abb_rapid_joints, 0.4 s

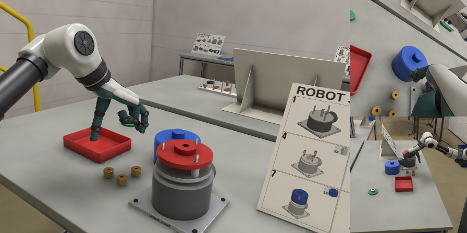R joints 19 48 109 36 -86 27, 497 -449 128, 0 0 -100, 97 -26 0, 96, tips 15 -12 123, 24 106 124, 6 106 125, -10 40 66, -22 39 60. Torso joints 335. Base. Camera 79 -900 387, 77 54 -33, 60 -80 8
MoveAbsJ [18.9,47.6,109.0,35.6,-85.8,26.9], vmax, fine, tool0;
g_MoveTo 96.0;
Set_thumb [14.9,-11.6,123.0];
Set_index [23.6,105.6,124.4];
Set_middle [6.2,105.7,124.9];
Set_ring [-10.2,40.3,66.3];
Set_little [-21.7,39.3,59.8];
Set_torso [335.2];
Set_base [0.0,0.0,0.0];

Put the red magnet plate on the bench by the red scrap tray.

MoveAbsJ [26.2,53.1,102.3,42.1,-87.1,23.3], vmax, fine, tool0;
g_MoveTo 64.0;
Set_thumb [15.0,7.1,124.0];
Set_index [23.4,84.3,125.7];
Set_middle [6.1,83.7,125.0];
Set_little [-21.6,39.3,59.9];
